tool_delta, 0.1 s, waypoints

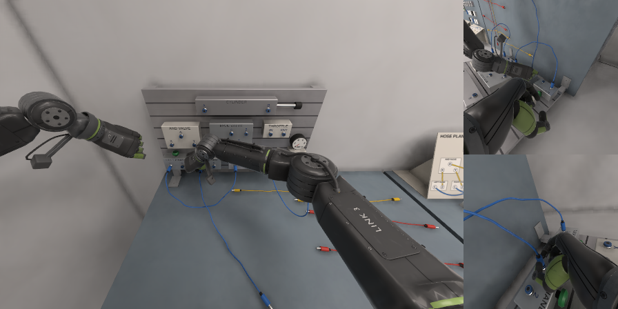R -133 464 502, 18 79 59, -97 26 -4, 3, tips 20 34 106, 18 57 107, 6 45 63, -10 43 56, -22 42 51. L -336 299 421, -30 61 73, -87 -50 6, 13, tips 17 -27 107, 17 -67 108, 6 -43 74, -10 -41 66, -21 -39 60. Base. Head 0 37. Camera 1444, 0 60 80, 100 0 0

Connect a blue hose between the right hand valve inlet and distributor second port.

R495498504500498500497t500518490i504483490m500499501r500500500l500500500 L500500501501501499501t500500500i500500500m500500500r500500500l500500500 B500501500 E498500
